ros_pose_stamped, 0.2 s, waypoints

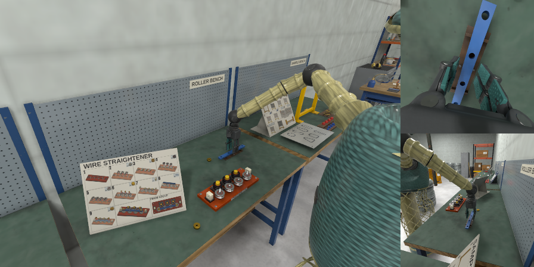R 667 -603 47, -1 0 -100, 94 -35 -1, 44. Base. Camera 290 603 808, 41 -79 -46, -88 -47 2
pose: {position: {x: 0.6673, y: -0.6026, z: 0.0472}, orientation: {x: -0.821, y: -0.570, z: 0.005, w: 0.004}}
gripper: {position: 0.0439}
base: {forward: 0.0000, left: 0.0000, turn_left: 0.000}

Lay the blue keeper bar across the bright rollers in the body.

pose: {position: {x: 0.6665, y: -0.6030, z: 0.0359}, orientation: {x: -0.822, y: -0.570, z: 0.004, w: 0.003}}
base: {forward: 0.0000, left: 0.0001, turn_left: 0.000}
